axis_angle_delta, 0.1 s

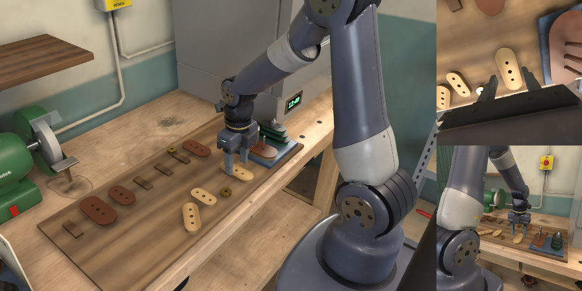R 426 -55 929, 0 0 -100, 0 -100 0, 54. Base. Camera -35 562 1536, 53 -62 -58, -76 -65 0

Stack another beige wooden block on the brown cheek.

position: 0.0 0.0 -1.2; rotation: 0.44 0.90 0.04 0.1
base: 0.0 0.0 0.0
